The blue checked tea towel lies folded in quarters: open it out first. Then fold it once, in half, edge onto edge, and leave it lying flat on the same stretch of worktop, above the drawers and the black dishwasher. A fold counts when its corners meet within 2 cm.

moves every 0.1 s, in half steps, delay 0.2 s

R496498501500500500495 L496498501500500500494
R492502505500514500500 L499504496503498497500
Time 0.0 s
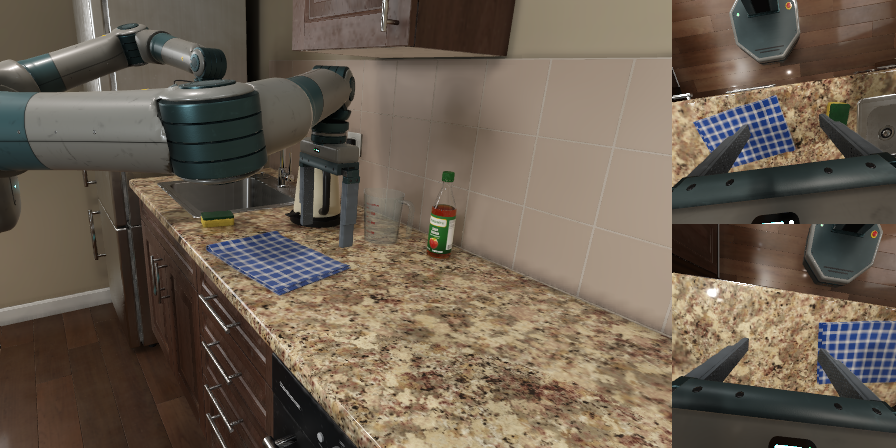C519 R499576447500600500444500583128e468519368 L422567532500600500444500583128e354488583

R482508515500534500489 L505512487507498492493
R471514526500558500500 L511522476513496488500
R464520534500578500491 L516528468517496483490
R458526540500592500500 L520534463520494480500
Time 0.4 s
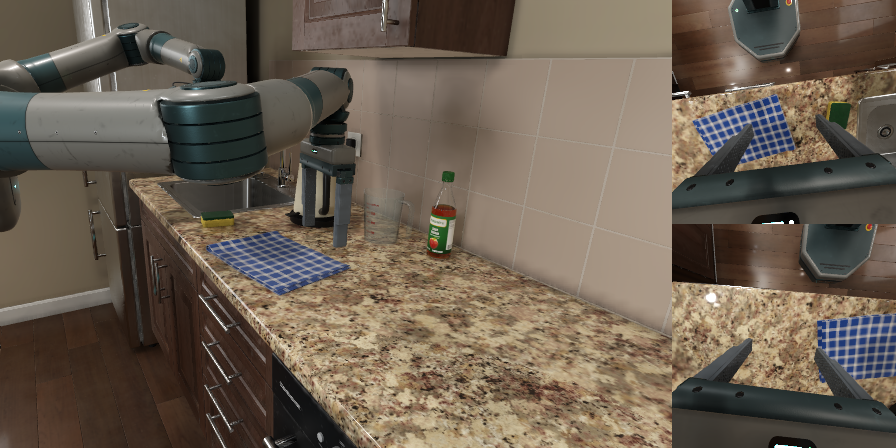C519 R497577449500600500457500590115e469519369 L423569531503600503443499582115e356487581

R454530545500604500489 L522538457522494476489
R449532547500612500500e511508540 L523542455522492474500
R447534551500618500500e510506538 L524544451523492472500
R445534552500622500490 L525546449526492471489
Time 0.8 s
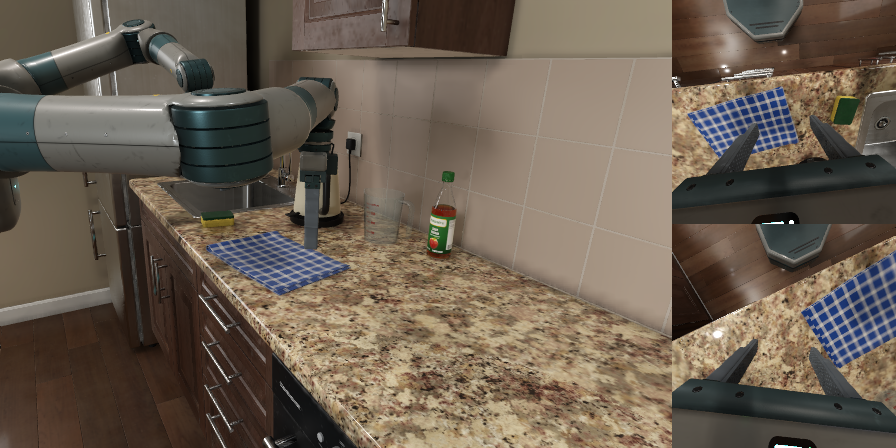C519 R490582456500600500513500599095e470521373 L427575524515598516439496579094e363486575

R444534554500624500500 L525546449526494469500
R442536553500626500489 L527546448524494468490e580508414
R444536554500626500500 L527546450524494468500
R445536552501624498490 L527546450524494470490
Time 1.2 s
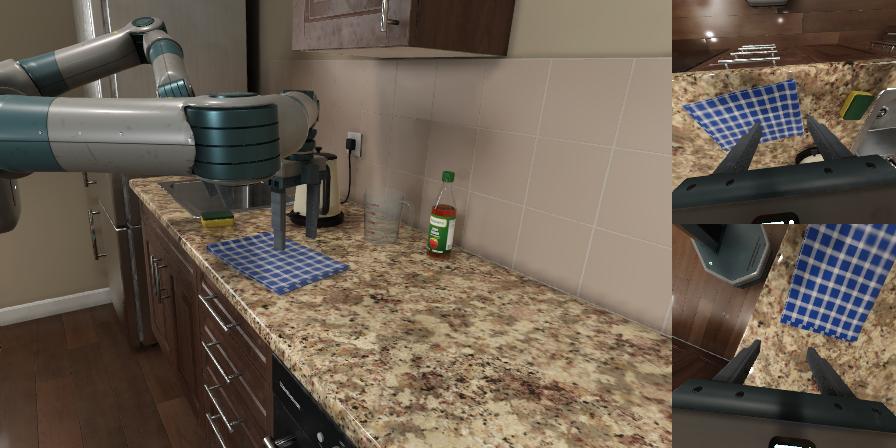C519 R481588465500600500574500567074e472522380 L432583516530590531435495576073e375486562

R445536552501624498500 L525546449524494470500
R445534550503620499492 L526544452522494470491
R448532549502614501500e506516549 L524542453521494472500
R454528545502606501494 L522538457520494473494
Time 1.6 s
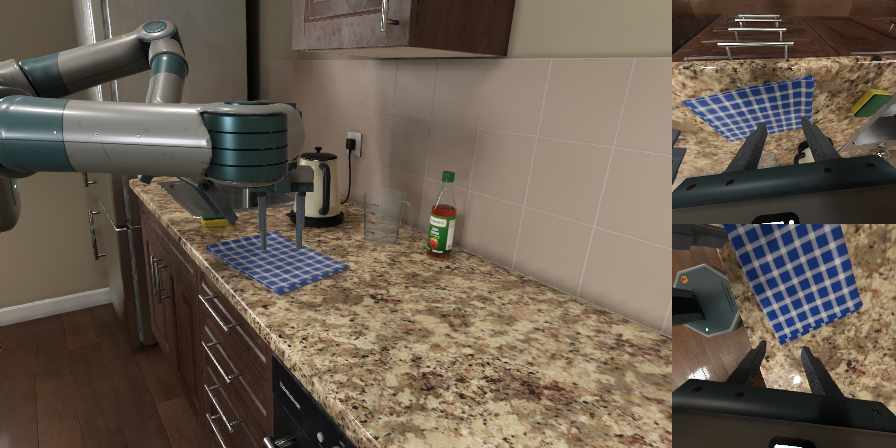C519 R473595473500600499600500502056e473525389 L437591507543579544431496573054e389491545

R458526540500594500500 L519534460518496475500
R462522535500582500496 L516528468515496478496e540562438
R468518529500566500500 L512522474513498483500
R475512523500548500500 L509516482509498488500
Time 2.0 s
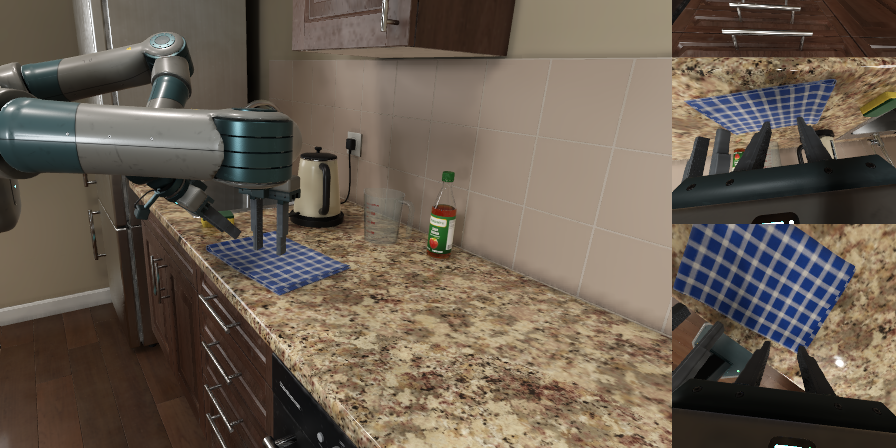C519 R466599480500600500585500448046e474527396 L441597501552567553429499570044e398500530

R484506513500528500500
L499502496
L496500499501500498500
hold
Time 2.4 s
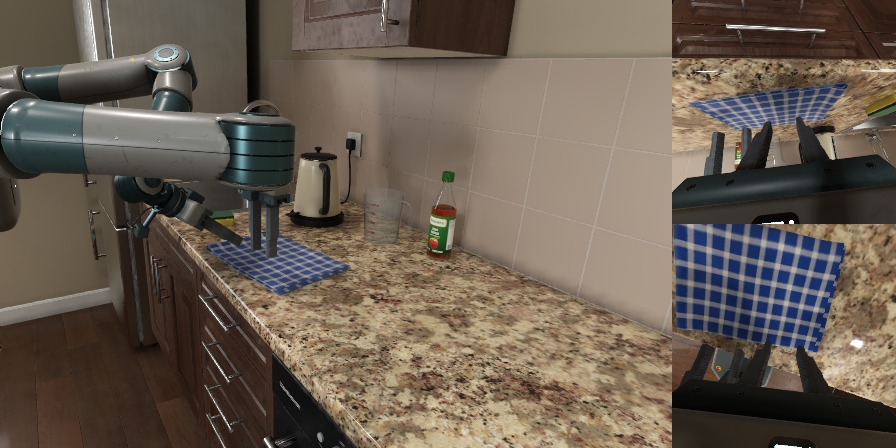C519 R463601483500600500572500430046e474528399 L442600498555562556428500570044e400505526

hold
hold
hold
hold
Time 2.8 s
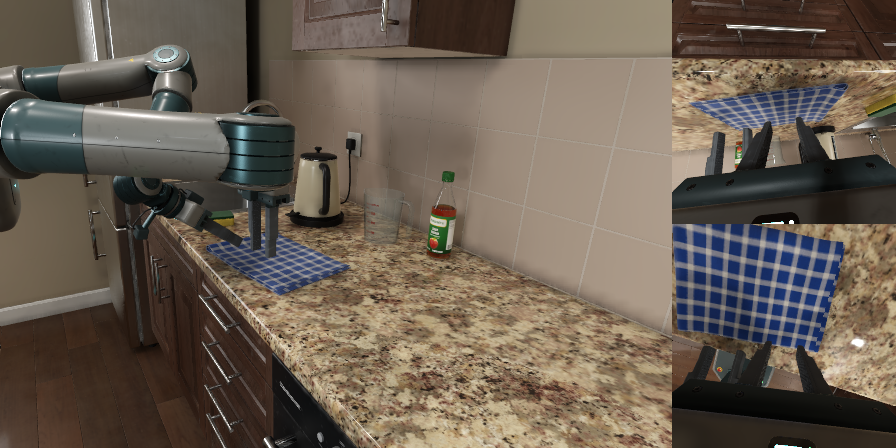C519 R463601483500600500572500430046e474529399 L442600498555562557428500570044e400505525

R496496501 L496496501
hold
hold
L496498501
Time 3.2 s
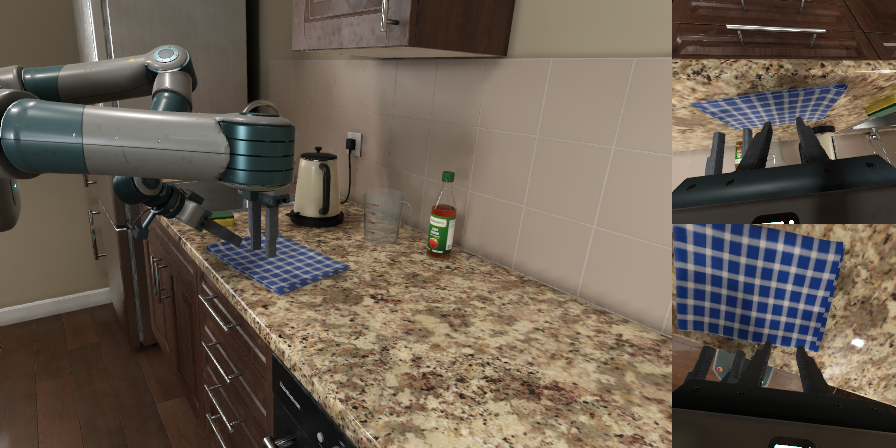C519 R463601483500600500572500430046e474528399 L442600498555562556428500570044e400505526

hold
hold
R496518499501502498500
R496538499
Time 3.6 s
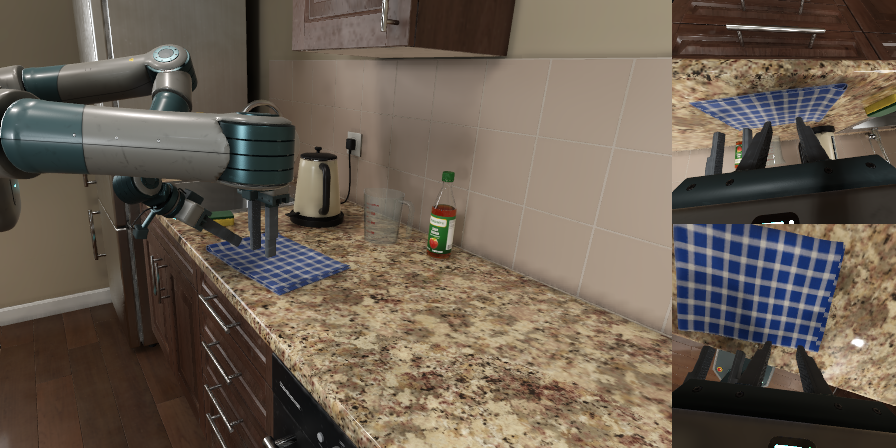C519 R463601483500600500572500430046e474528399 L442600498555562556428500570044e400505526

R497560497
R498566499500502500500
R498558499
R496546499
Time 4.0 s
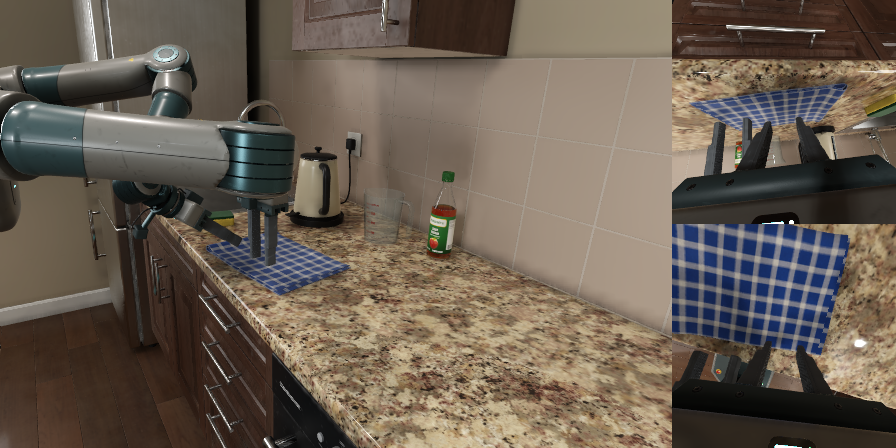C519 R463609483500600500571500430046e474533399 L442600498555562556428500570044e400505526

R496532499
R496524499
R497516501
R497510501
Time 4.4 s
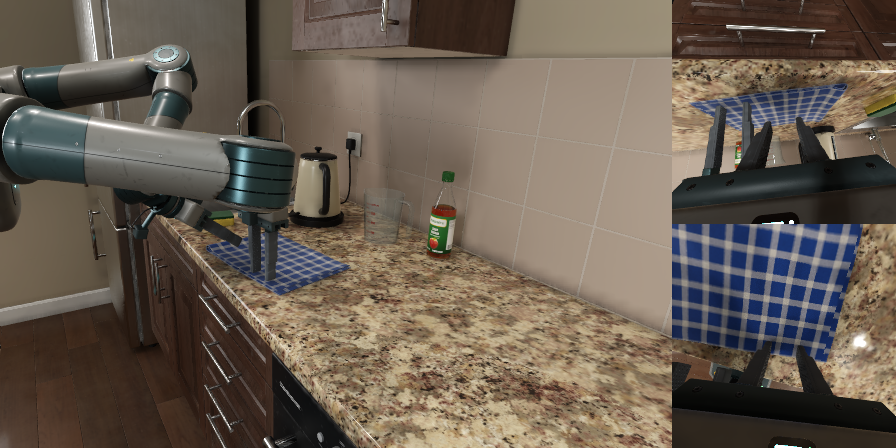C519 R463616482500600500571500429046e473537399 L442600498555562556428500570044e400505526

R497506501 L497498501
hold
hold
R497504501500500500490
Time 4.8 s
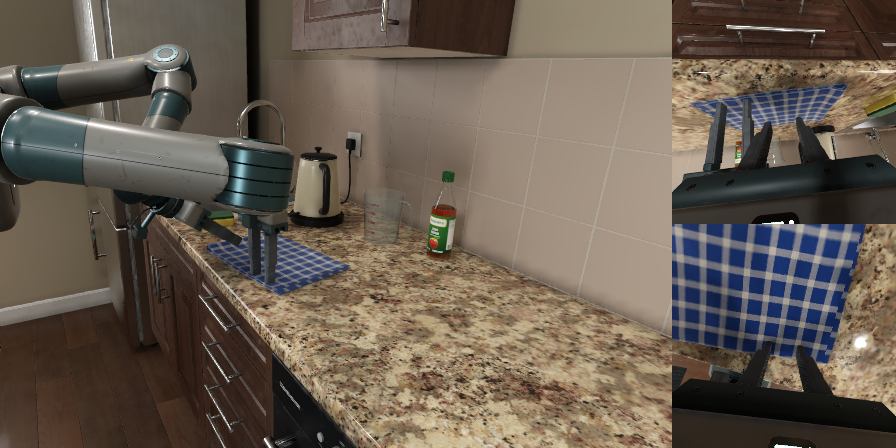C519 R463617482500600500571500429046e473538399 L442600498555562556428500570044e400505526

R497502501500498500490
R498502499500496500490
R498502499500496500490
R498504499500496500490
R498504499500496500490
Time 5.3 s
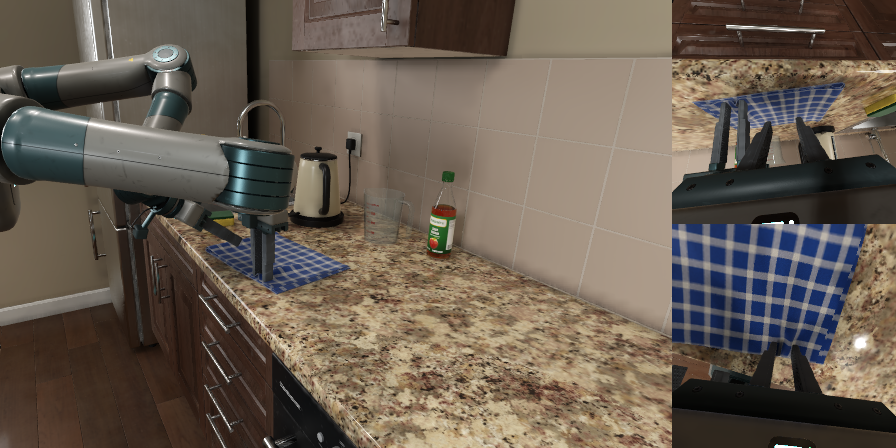C519 R463617483500600500572500430027e473537399 L442600498555562556428500570044e400505526

R498504499500496500491
R498504499498496499491
R498504499498498499491
R498502499498498499500 L501500498
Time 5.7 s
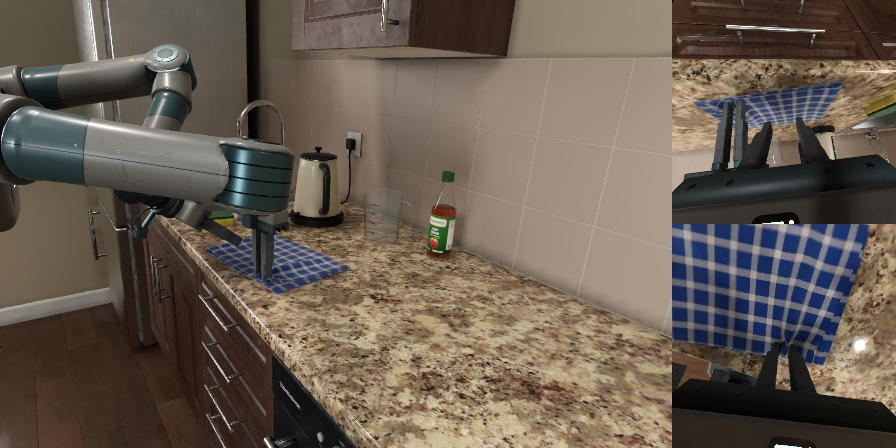C519 R463617483500600501573501432017e473538399 L442600498555562556428500570044e400505526

R500490500500498500500 L512504485
R502474501500498500495e501482503 L528508470e509534486
R504454506 L546514451e515552478
R503438514 L558516440500502500500e517560466
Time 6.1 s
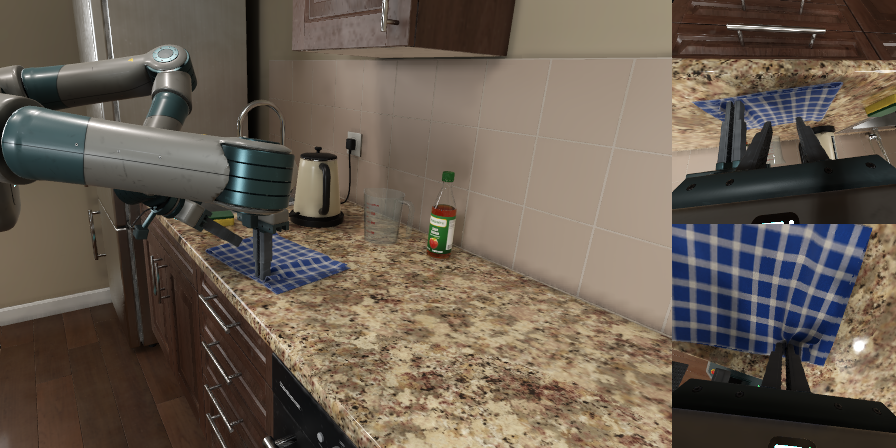C519 R463616483500600500574500433003e473537399 L443600497555562557428500570044e401506524

R504422529 L567518433e518562457
R504410546 L570520430e516572457
R506404560 L568520431e514570450
R505404568 L565520434499502497500e511580459
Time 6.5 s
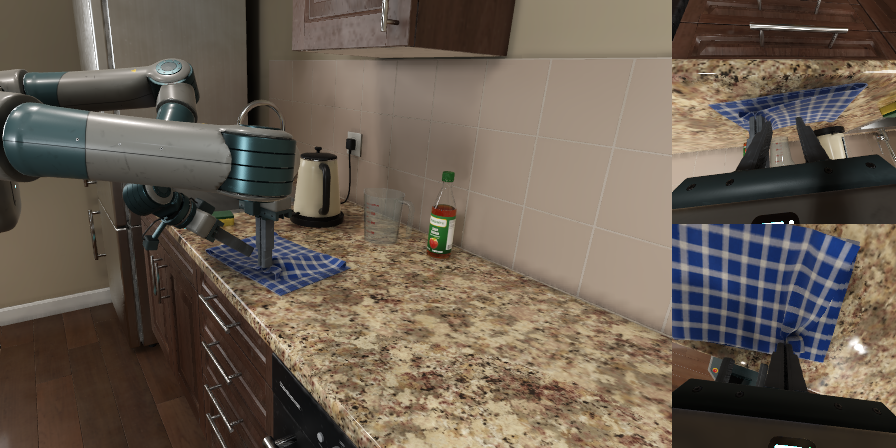C519 R464606486500600500574500433003e474530403 L453603487555562557428499570044e404516518

R505414562 L554516445e505590474
R503430550e494466551 L541512458e500594487
R499458532 L524506475e498572495
R498476516 L511500487501502498500
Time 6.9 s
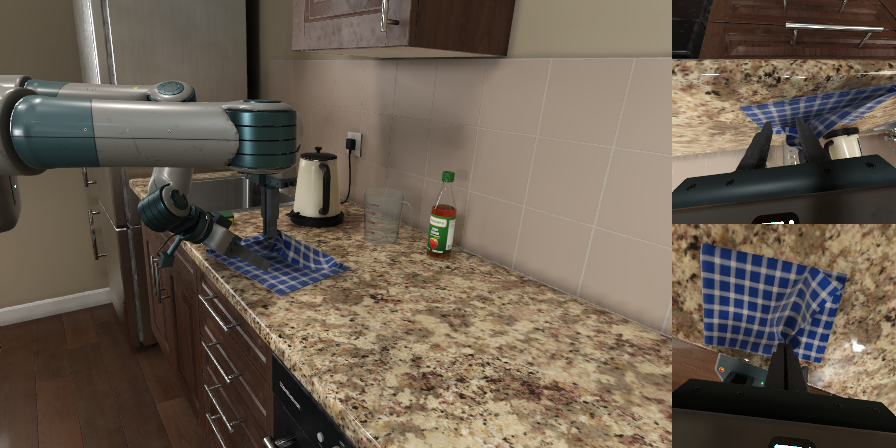C519 R466591496500600500574500433003e473523413 L464607477555562556429500570044e405530512

R496494505 L501500496
R497498501
hold
hold
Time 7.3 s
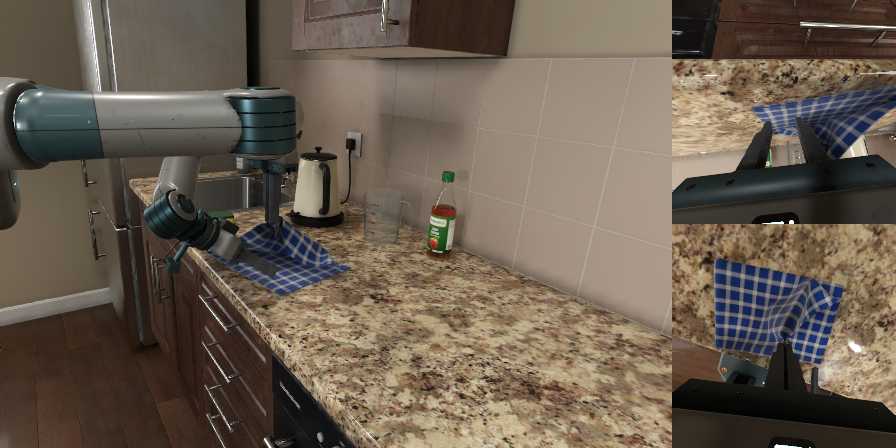C519 R466588499500600500574500433003e473520414 L466608474555562556429500570044e405535512

hold
hold
hold
hold
L508506501e499518497
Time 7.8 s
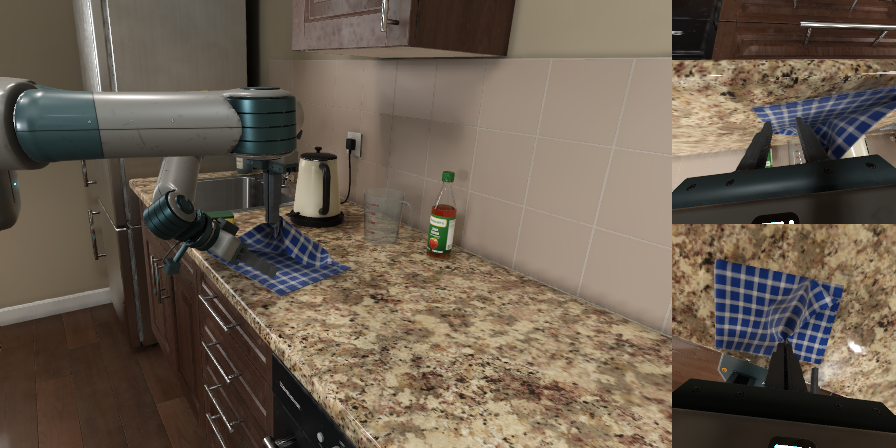C519 R466588499500600500574500433003e473520415 L466608474556562556429500571044e405535512

L521514501e497534497
L531522503e495546496
L533526503e493552495
L525526503e493546495
L512524502e494536498
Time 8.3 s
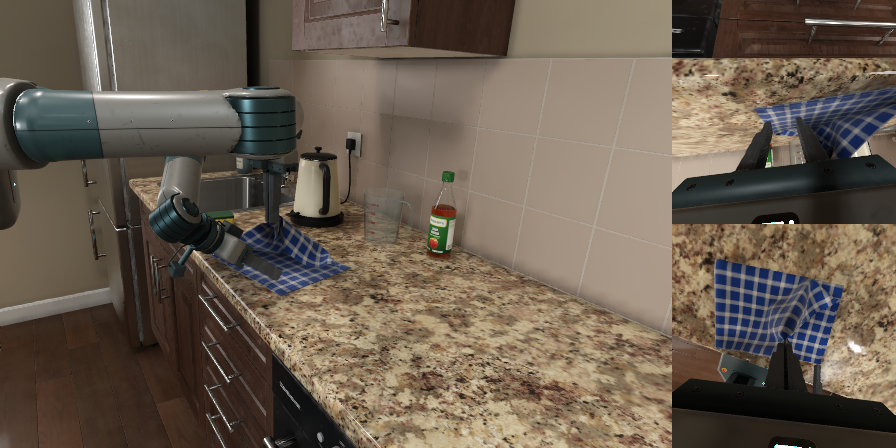C519 R466588499500600500574500433003e473520414 L470610474555562556429500570044e404541511

L504520501e496524499
L500514500501500498489e496520499
hold
L496504499498500499490
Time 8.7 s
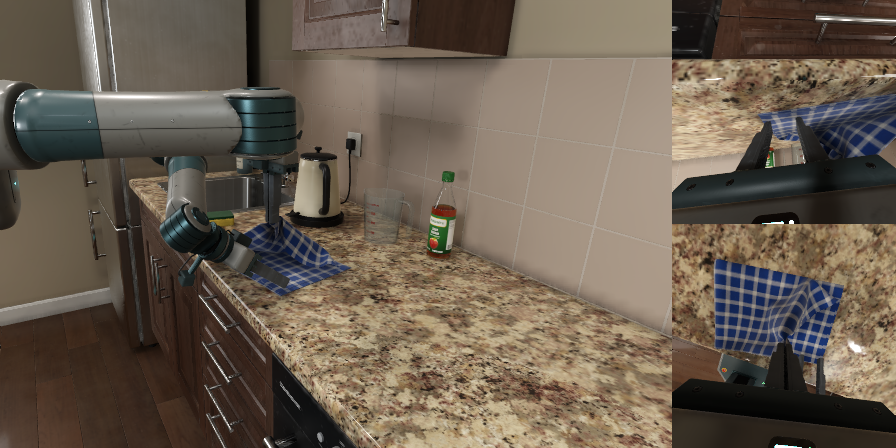C519 R466588499500600500574500433003e473520414 L473614475556562556429500570043e404546511

L496502501496498499500
L497502501496498499490
L497502501497498497490
L498502499499498497493
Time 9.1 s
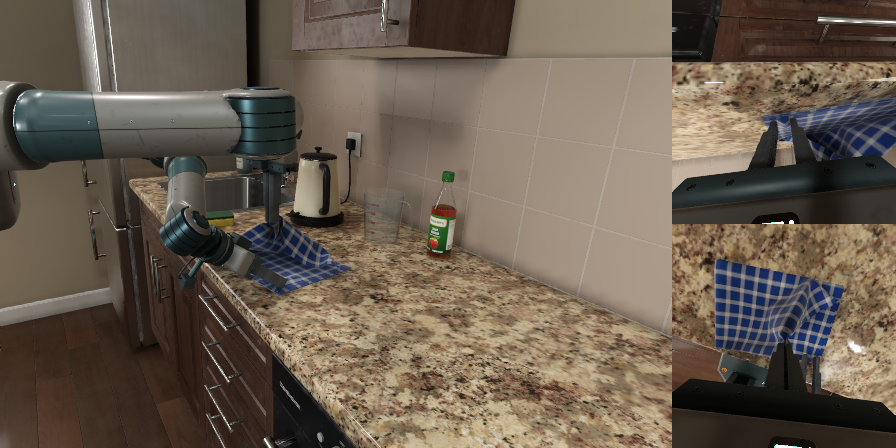C519 R466588499500600500574500433003e473520414 L473615475556561556429501570014e403547511

L498502499498498499493
L498502499496498499495
L498502499496498499500
L497500501
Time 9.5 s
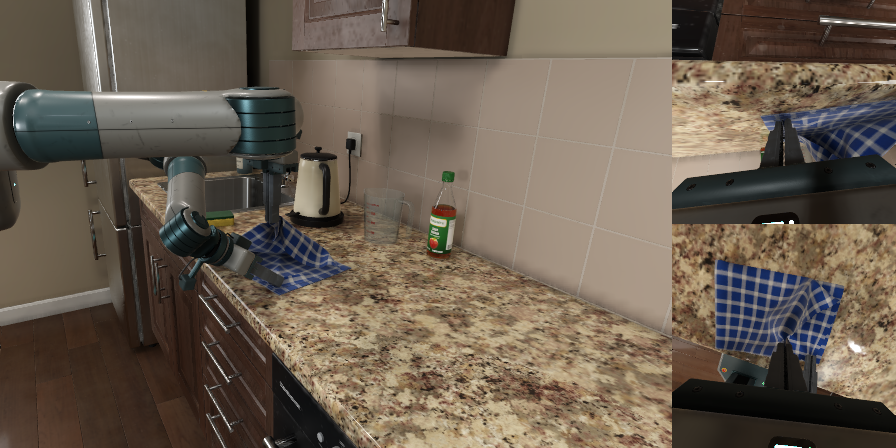C519 R466588499500600500574500433003e473521415 L473615475556561556428502569004e403547511

L496490501
L495480502498500499500
L494470504
L494466504
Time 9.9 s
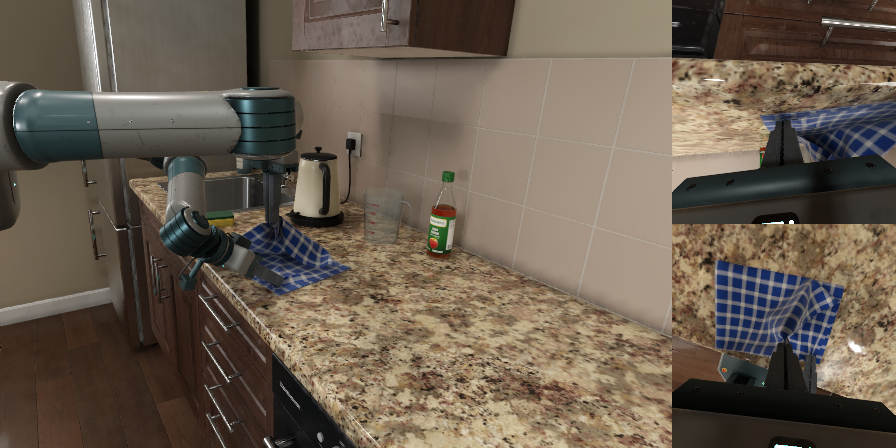C519 R466588499500600500574500433003e473521414 L473615475556561556427504569002e403546511

L494474504
hold
L497494501
hold
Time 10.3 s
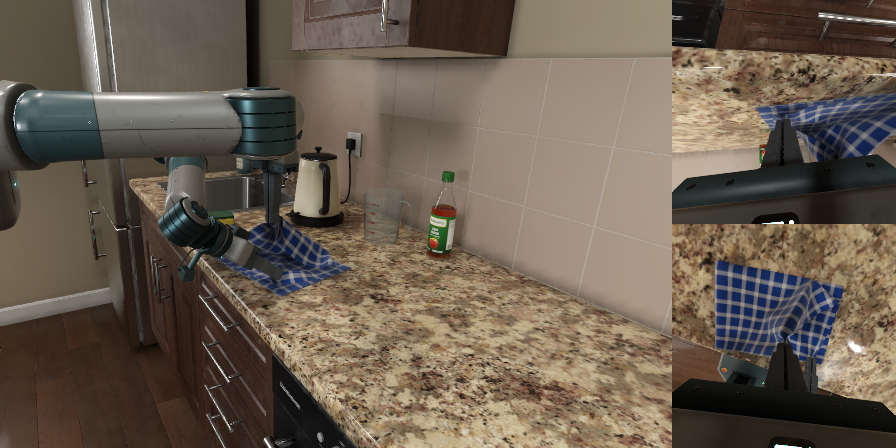C519 R466588499500600500574500433003e473520414 L472610475556561556427504569002e404544513

hold
hold
R502494494500500500521 L495492502497498497500
R509490488500500500532 L492484505495494496500
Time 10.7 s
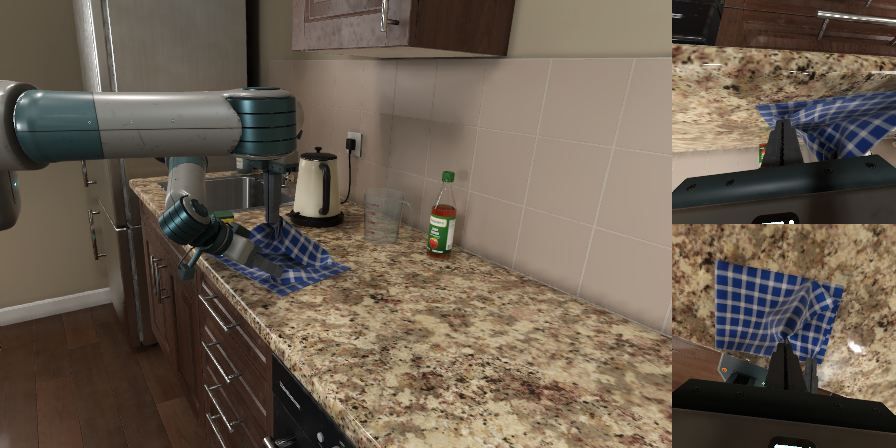C519 R466588499500600500574500433003e473520414 L473610475556561556427504568002e404544513

R522486476 L488474509492492493500
R535486464500502500503 L488466510491488490500
R562486435 L486452516482480480500e499474525
R589484407500504500500 L484434520471468470500e501446532
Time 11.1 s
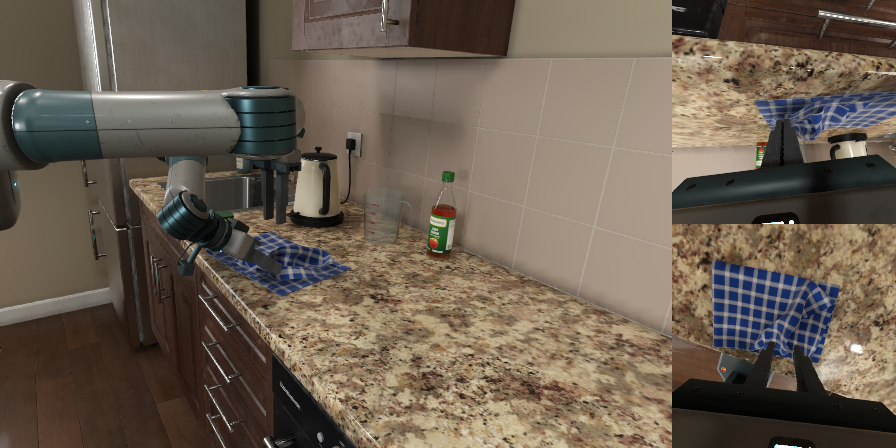C519 R469586496500600500574500433038e473520411 L471607476556562555425509565002e404542515

R614484382500506500500 L480414527456456456500e501416537
R621486374500508500500 L476400532446446448500e498404546
R606488390e499502434 L472394536442442444500e492396550
R580492414499504497503e493504438 L468396541442442444500e487396553
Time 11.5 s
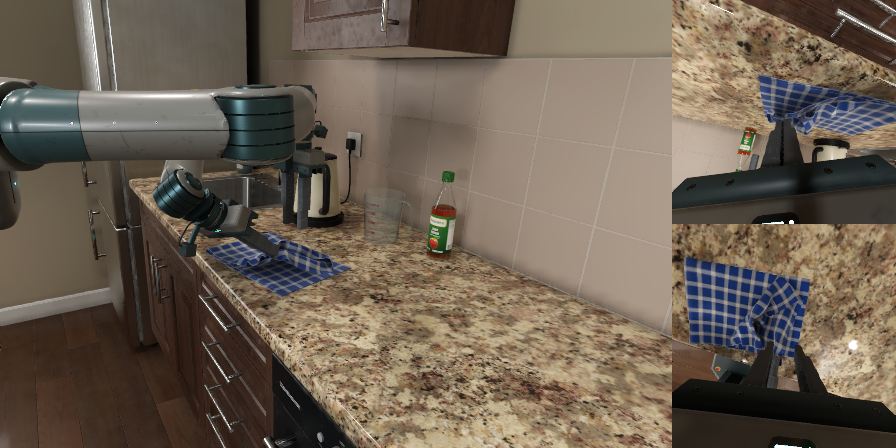C519 R486584479499600501572501431038e473519394 L469594480557561554418538543002e404531521

R544494450499502497500 L466398545445444446500e481384546
R513498475 L463400548446448448500e475384544
R490508488 L462402550448450449500e469394548
R477514492 L460404551448450451500e462394550
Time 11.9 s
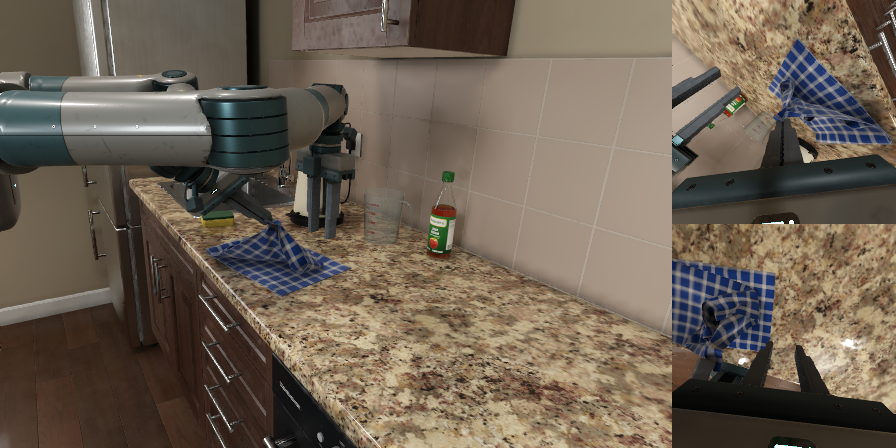C519 R497583467500600500571500429041e473519386 L463576488560561553431573495002e401512530

R473520492 L459406555448450451500e457402553
R469524491 L458406557448450451500e451396548
R467528490 L458408557448452449500e444398548
R465528491 L458408557446452448500e443420556
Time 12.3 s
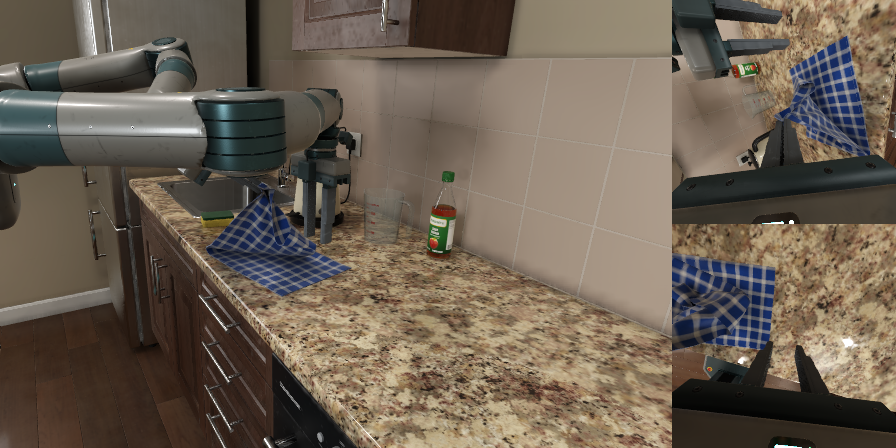C519 R493587466500600500571500429041e472521383 L458562496562559552456581460002e394495538

R458530499 L455410560443450447500e437428562
R449534511 L453410564437446445500e435450574
R437540526 L453406570431444443500e426454579
R428546540 L452408572428442442500e418456583
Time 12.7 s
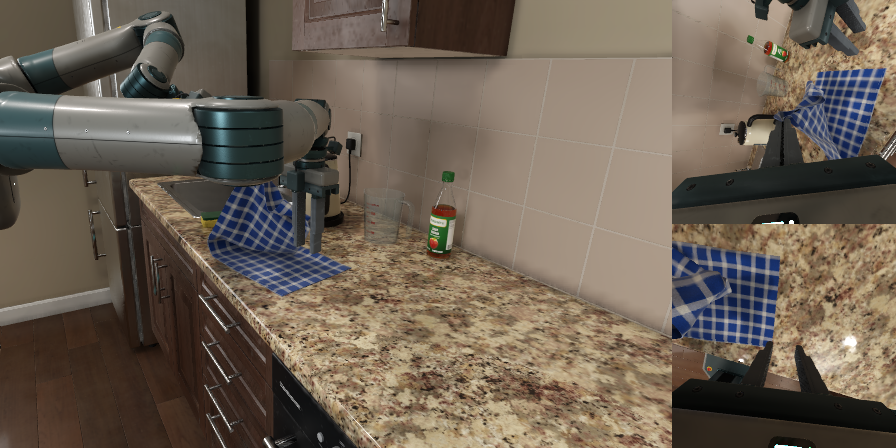C519 R486593466500600500571500429041e472523382 L450545507565557550502565424002e383481548

R421546548 L453410570428444442500e418470583
R420544550 L455416564433448446500e426488579
R430538545 L461430554442456455500e440506572
R446530538 L469444544455466465500e454510556
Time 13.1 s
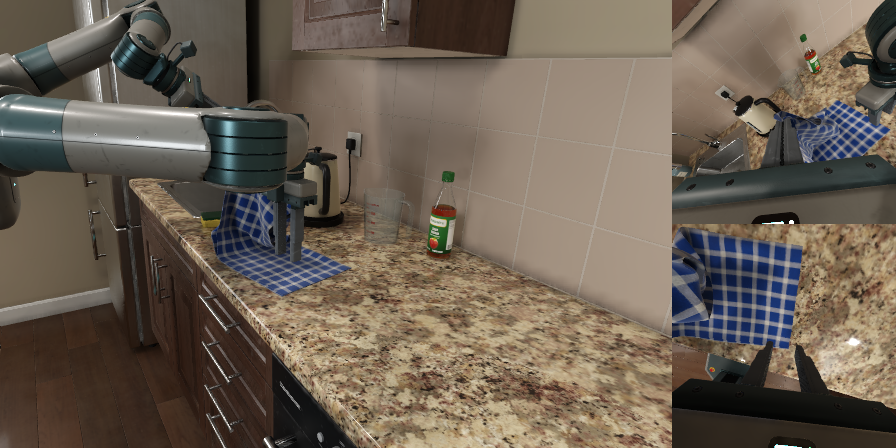C519 R475600472500600500571500429041e473527388 L444533517568555548539529412002e370476562

R466518524 L480466527472478477500
L489482513
hold
R496498499
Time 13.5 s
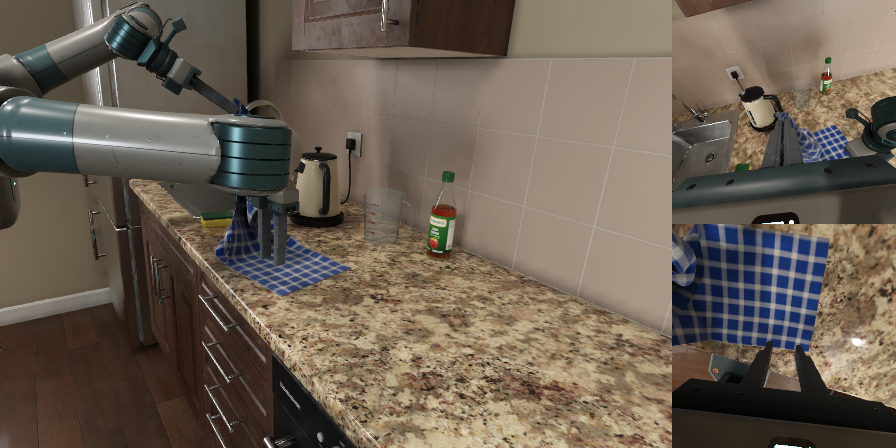C519 R469604477500600500571500429041e473529393 L440526523569554547555503416002e364476569

R496498499
hold
hold
hold
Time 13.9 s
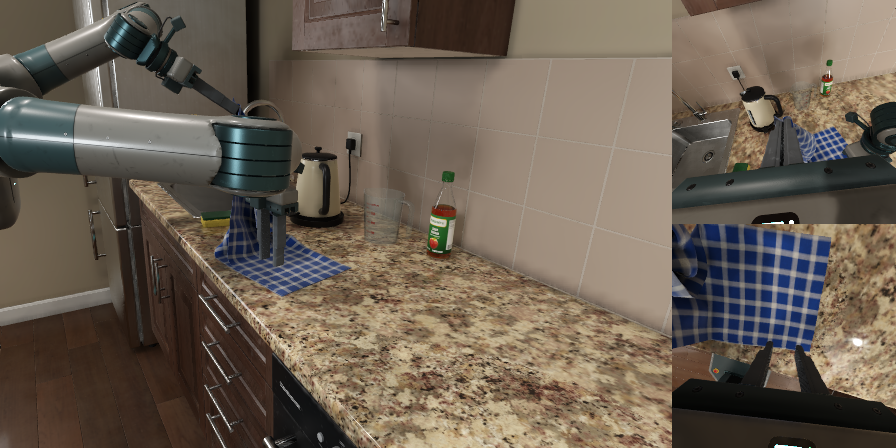C519 R468604477500600500571500429041e473529393 L440525523569554548555503417002e364476569

hold
hold
hold
hold
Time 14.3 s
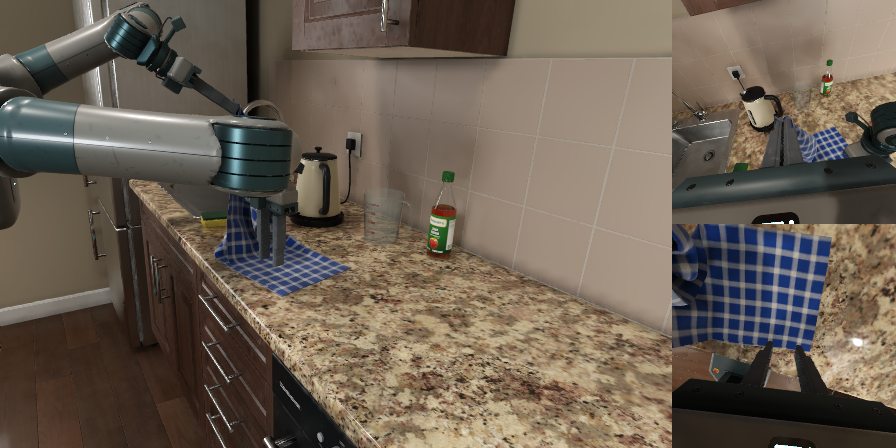C519 R468604477500600500571500429041e473529393 L440525523569554548555503417002e364476569

hold
hold
hold
hold
hold
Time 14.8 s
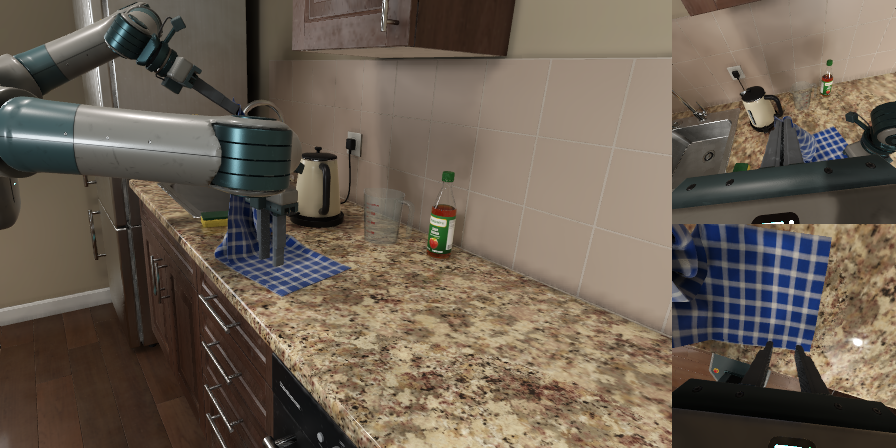C519 R468604477500600500571500429041e473529393 L440525523569554548555503417002e364476569

hold
hold
hold
hold
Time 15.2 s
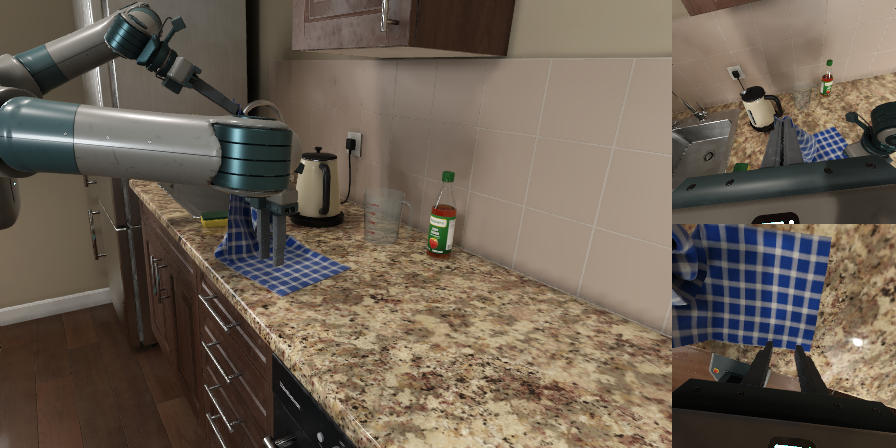C519 R468604477500600500571500429041e473529393 L440525523569554548555503417002e364476569

hold
hold
R499516497
R502536494500498500500
R503554491500496500500
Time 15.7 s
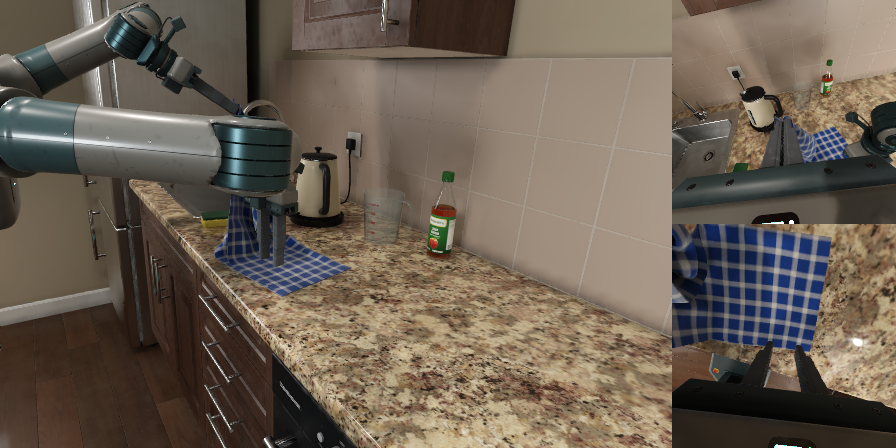C519 R468605477500600500571500429041e473529393 L440525523569554548555503417002e364476569

R505560491
R502552494
R501538498
R498526499
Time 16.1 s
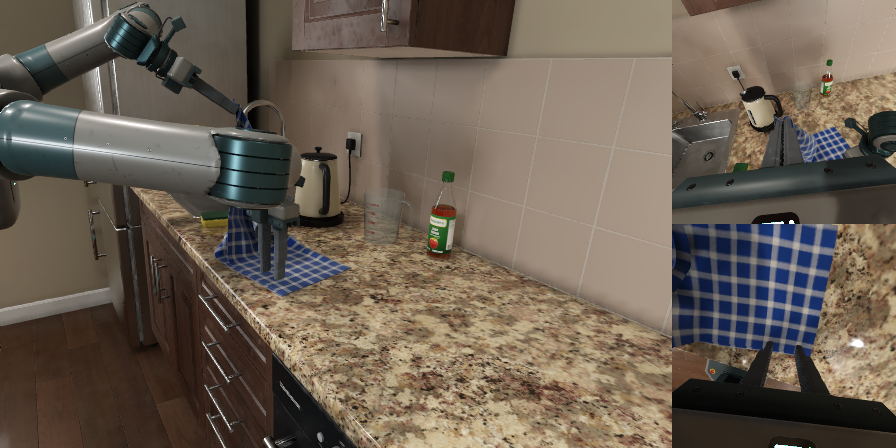C519 R470614476500600500572500431041e473534392 L440525523569554548555503417002e364476569

R496516501500498500490
R496510501
R497504501500496500490
R498504499500496500490
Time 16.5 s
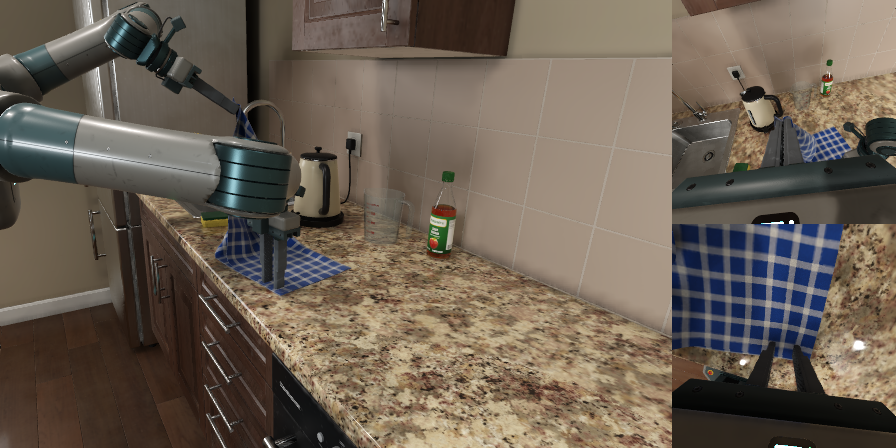C519 R470617476500600500572500431031e473536392 L440525523569554548555503417002e364476569

R498504499500496500490
R498504499500496500490
R496504499500496500493
R496504499500496500494
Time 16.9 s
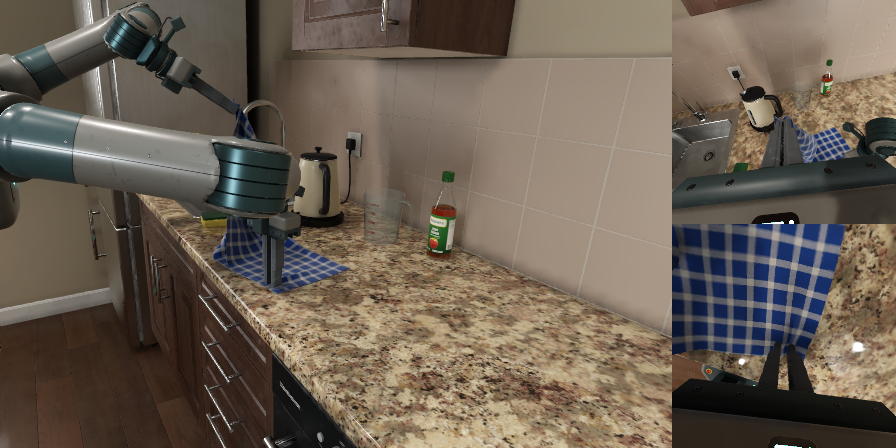C519 R470618476500600500574500433012e473536392 L440525523569554548555503417002e364477569

hold
R496504499500498500500
R496502501500498500500
R497488503
R497472508500498500500
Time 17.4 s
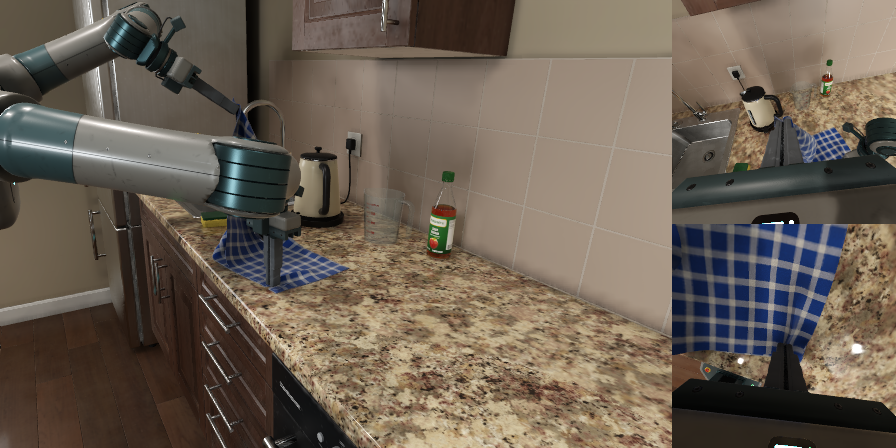C519 R470618476500600500575500434003e473536392 L440525523569554548555503417002e364477569

R497458509500498500495
R496452511
R495464507
L496498501
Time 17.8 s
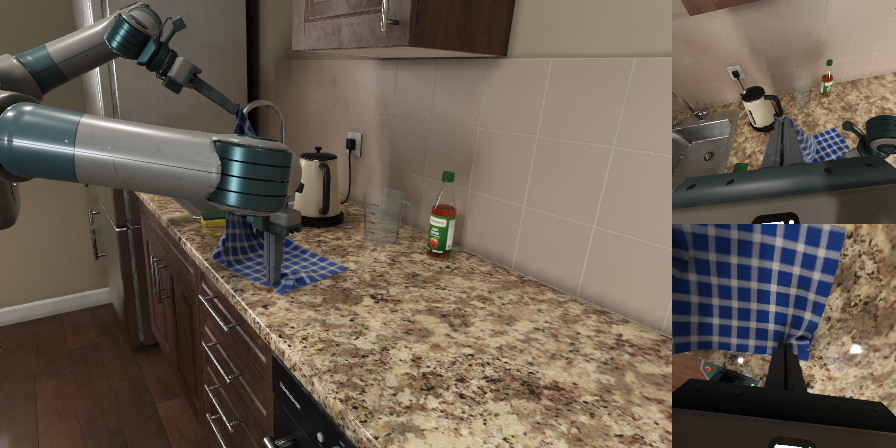C519 R470614477500600500576500435002e473534393 L440525523569554548555503417002e364476569

hold
hold
hold
hold
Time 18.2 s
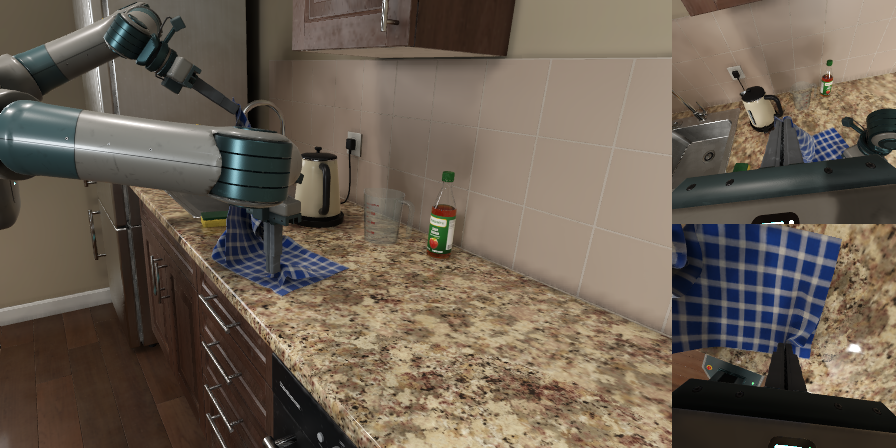C519 R470610478500600500576500435002e473533393 L440525523569554548555503417002e364477569

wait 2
R518460481500506494500 L504488501
R540420461502510488500 L512476502499498497500
R563374438504516482500e494430430 L518464502499498496500e500500500
R575348423506520479500 L523456500500498494500e496488494
R588328411506524477500 L527450501501500492500
